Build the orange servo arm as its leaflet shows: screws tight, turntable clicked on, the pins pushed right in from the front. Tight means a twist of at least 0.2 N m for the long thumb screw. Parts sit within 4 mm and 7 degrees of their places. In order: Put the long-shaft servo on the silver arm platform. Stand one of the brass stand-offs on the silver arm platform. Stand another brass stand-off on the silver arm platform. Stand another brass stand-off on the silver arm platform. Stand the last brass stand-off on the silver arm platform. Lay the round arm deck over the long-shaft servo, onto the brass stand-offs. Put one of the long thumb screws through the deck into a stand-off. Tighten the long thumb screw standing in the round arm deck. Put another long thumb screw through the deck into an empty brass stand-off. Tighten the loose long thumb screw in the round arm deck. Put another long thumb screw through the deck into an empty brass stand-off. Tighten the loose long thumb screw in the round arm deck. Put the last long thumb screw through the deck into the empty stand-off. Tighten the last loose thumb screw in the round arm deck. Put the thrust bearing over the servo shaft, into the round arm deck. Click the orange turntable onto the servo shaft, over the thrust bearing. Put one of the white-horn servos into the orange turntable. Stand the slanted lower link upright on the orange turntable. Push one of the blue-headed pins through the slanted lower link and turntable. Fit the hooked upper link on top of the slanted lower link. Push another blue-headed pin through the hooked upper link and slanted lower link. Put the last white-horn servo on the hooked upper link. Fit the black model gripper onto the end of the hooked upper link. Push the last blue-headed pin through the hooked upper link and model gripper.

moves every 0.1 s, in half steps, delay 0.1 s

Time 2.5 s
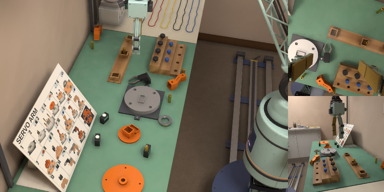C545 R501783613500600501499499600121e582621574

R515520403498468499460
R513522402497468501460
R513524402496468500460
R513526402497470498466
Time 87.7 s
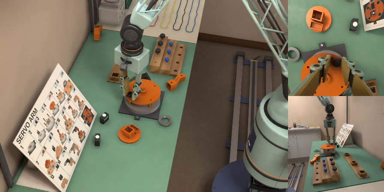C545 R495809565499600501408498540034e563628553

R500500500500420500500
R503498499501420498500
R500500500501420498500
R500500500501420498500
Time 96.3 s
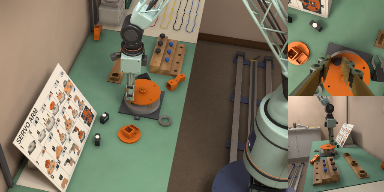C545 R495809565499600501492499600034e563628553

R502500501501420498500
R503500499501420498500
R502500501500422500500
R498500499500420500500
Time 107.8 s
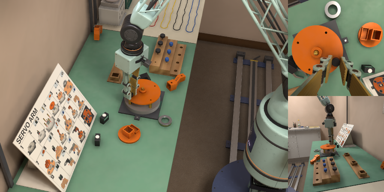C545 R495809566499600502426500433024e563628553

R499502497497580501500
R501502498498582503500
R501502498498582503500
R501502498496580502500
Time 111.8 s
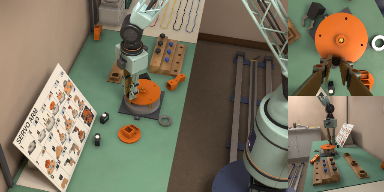C545 R495809566499600501561502421024e563628553

hold
hold
hold
hold
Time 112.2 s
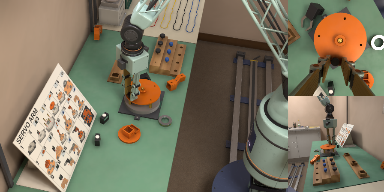C545 R495809566499600501560502420036e563628553

R500498500
R500492500
R499482502
R501468506500498500500
R502462511500494500509
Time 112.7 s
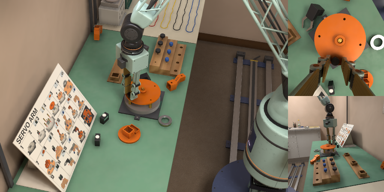C545 R495807566499600501560502420036e566626553

R510466525500486500500
R516478541498478499500
R525490554499470497500
R526502562501464498500
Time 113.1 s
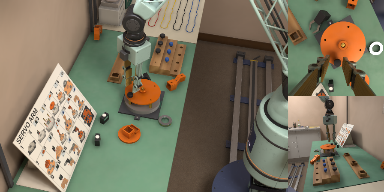C545 R498800573498600500570502429044e571623557

R528508568501462498500
R528506571501464498500
R527506569501464498500
R527504569503464499500
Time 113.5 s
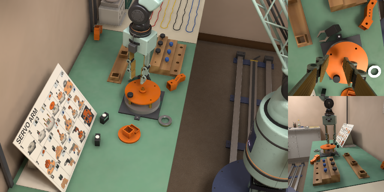C545 R504801587499600499587501451045e574623566

R524504573503462499500
R524502573503462499500
R524502573503464499500
R528502571503464499500
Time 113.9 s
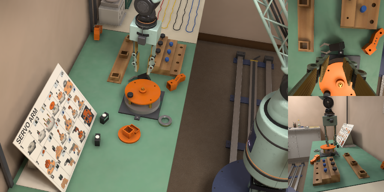C545 R509802603499600499598501478045e577624575

R528504571504464498500
R528504571504464498500
R528504571503464499500
R531504570503462499500
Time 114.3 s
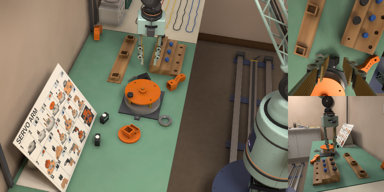C545 R516803618499600499600501506045e580625584

R529506569504462498500
R528508568504464498500
R525508568503464499500
R523510567503464499500
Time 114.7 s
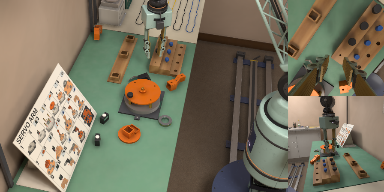C545 R522804633499600499594501534045e582627593

R522508562504468498500
R519504552504472498500
R513500539503480499500
R506500523503488499500
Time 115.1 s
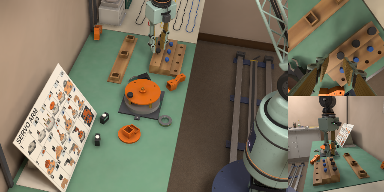C545 R526805646500600499583501556045e584629600

R503500509
hold
hold
hold
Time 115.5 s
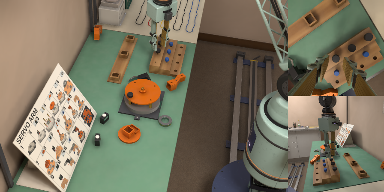C545 R527805648500600500581500558045e584629600

R500508500
R499516502
R499526502
R499528502
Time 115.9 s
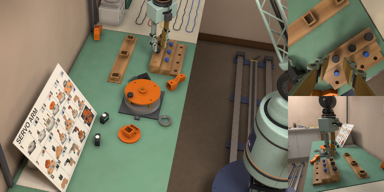C545 R527808648500600500581500558045e582631601

R500522500
R501514498
hold
hold
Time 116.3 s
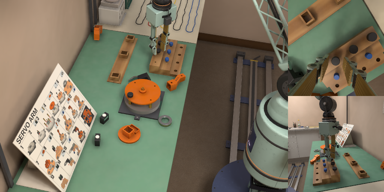C545 R527812648500600500581500558045e581633603

hold
R500500500500500500470
hold
hold
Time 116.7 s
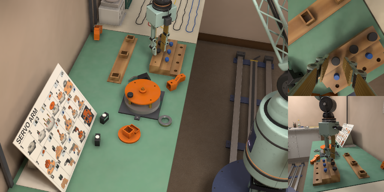C545 R527812648500600500581500558045e581633603

hold
hold
hold
hold
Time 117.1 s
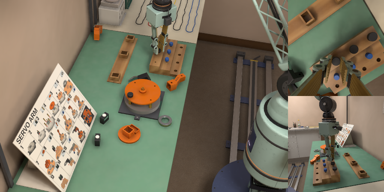C545 R527812648500600500581500558024e581633603

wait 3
R500492500
R500482500
R500464500
R500452500
R499436497500498500500
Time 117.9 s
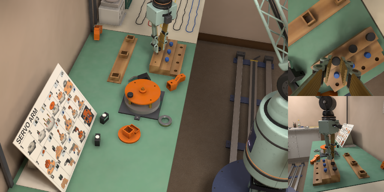C545 R527807648500600500581500558024e584629600

R499434494
R499442490499492497500
R499458487499484497500
R499474480498476499500
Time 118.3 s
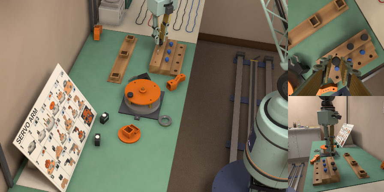C545 R527794646500600501578500562024e590623593

R498486473498470499500
R496496469500466500500
R496498466500464500500
R497498467498464499500
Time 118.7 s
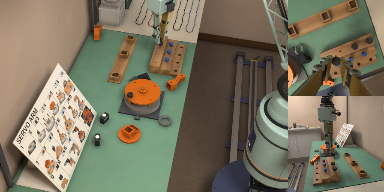C545 R526791640500600501562499579024e591621589

R499500468498464499500
R499500468497464501500
R498498466497466501500
R497496467498466499500
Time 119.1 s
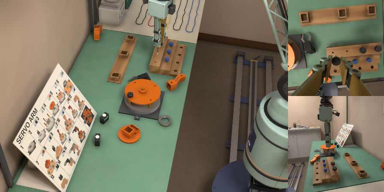C545 R526791633500600501538499593024e591619585

R497494467500464500500
R496494469499464502500
R497496467497464501500
R497500467498464499500
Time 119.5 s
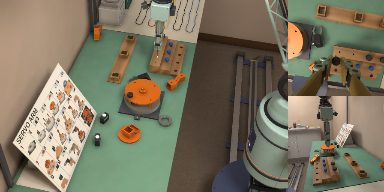C545 R525790626500600501511499599024e592618581

R498500466498464499500
R497498467498466499500
R497498467497466501500
R500498467497464501500
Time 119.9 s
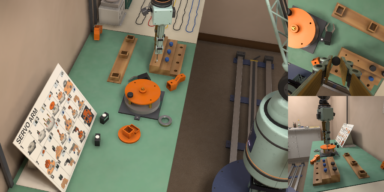C545 R525789619500600501484500599024e591616577

R502498468500464500500
R498498470500464500500
R496498469498464499500
R497498467498464499500
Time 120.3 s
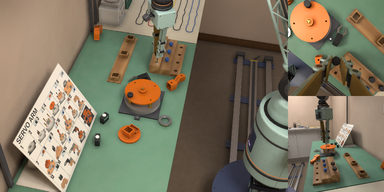C545 R525789612500600501457499590024e592615573

R498496466497466501500
R498498466497466501500
R497498467499464502500
R496498469500464500500
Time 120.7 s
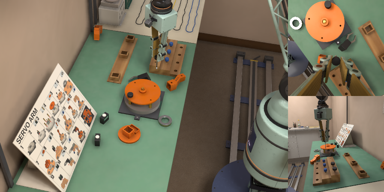C545 R524789604500600500434500576024e592614569

R497496467498464499500
R497498467498464499500
R500498467497466501500
R498500466497466501500
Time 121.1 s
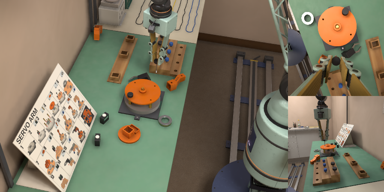C545 R524788597500600501416500555024e593613565

R497500465498464499500
R497498465498464499500
R497498465499464502500
R496502469499466502500
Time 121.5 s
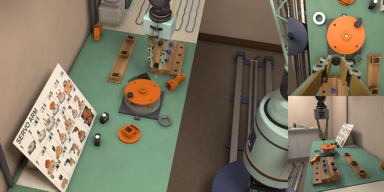C545 R523788590501600501405500530024e593612561

R497506472497470501500
R500512478498476499500
R500518486498482499500
R498520492499490502500
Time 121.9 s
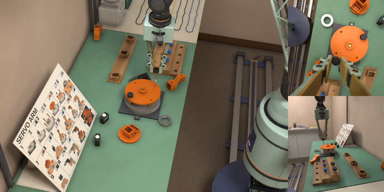C545 R523790584500600500400500509024e591613560

R499516497
R501508498
hold
hold
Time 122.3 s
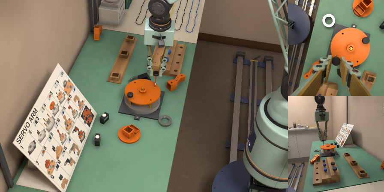C545 R523793583500600500400500506024e589614560

R500504500
R499508502502500501500
R499512502
R500512500502500501500
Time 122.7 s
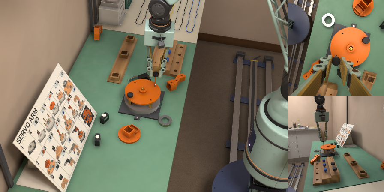C545 R522794584499600501400499506024e588614561

R498514499
R498512499
R500510500
R503508499
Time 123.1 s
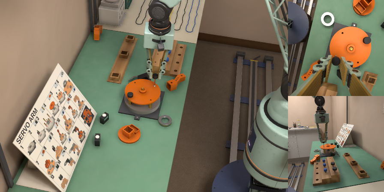C545 R522797583499600501400499506024e586615561

hold
R500502500
hold
hold
